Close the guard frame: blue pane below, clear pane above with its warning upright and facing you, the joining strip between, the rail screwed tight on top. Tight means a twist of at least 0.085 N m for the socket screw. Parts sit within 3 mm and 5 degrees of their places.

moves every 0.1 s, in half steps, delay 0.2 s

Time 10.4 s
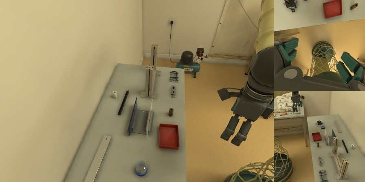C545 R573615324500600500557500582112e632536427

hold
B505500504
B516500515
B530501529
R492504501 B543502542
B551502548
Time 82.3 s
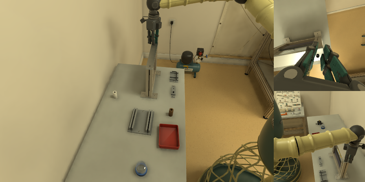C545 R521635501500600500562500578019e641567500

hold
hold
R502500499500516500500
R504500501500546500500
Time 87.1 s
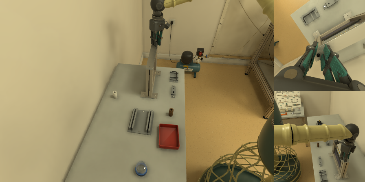C545 R526635496499600500422500438019e644552495

R503500509502396499500
R500498511500396500500
R498498511500396500500
R493500511500396500500
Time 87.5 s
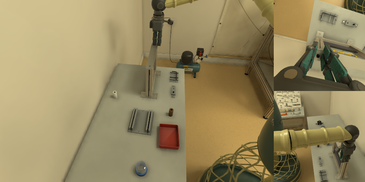C545 R528635498500600500487500401019e647557498

R491500510500396500500
R490500508500396500500
R489498504500396500500
R488498502502396499500
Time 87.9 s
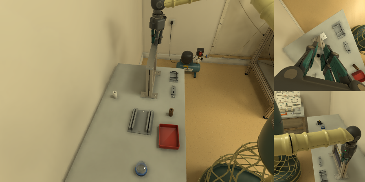C545 R527635501500600499560500420019e646561499

R487498500502396499500
R489498498500396500500
R490500497500396500500
R488500496500396500500
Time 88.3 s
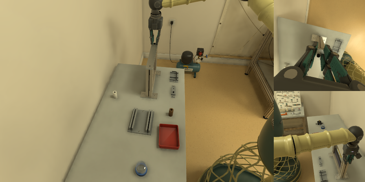C545 R524635502500600500599500485019e644564500

R489500493500404500500
R490498491500416500500
R497498492500444500500
R501500496500474500500
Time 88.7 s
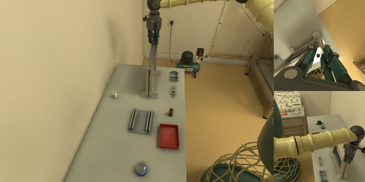C545 R522635501501600500582500557019e641567500

hold
hold
R499498498500500500481
hold
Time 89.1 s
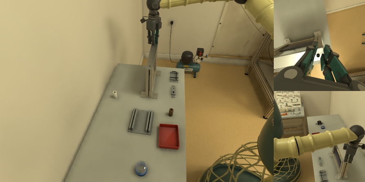C545 R521635501501600500565500576019e641568500

hold
hold
hold
R502498499500520500500
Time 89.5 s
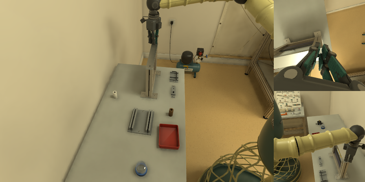C545 R521635501501600500565500576008e641568500

R503498501500550500500
R505498502500576500500
R508498504500594500500
R511500502500602500500
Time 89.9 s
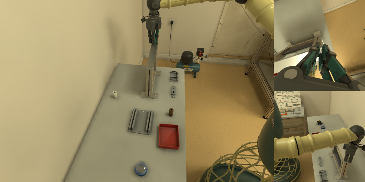C545 R522635501500600500577500564008e641567500

R511498500500606500500
R511498496500604500500
R511498494502602499500e511492500
R510498492500600500500e508492499
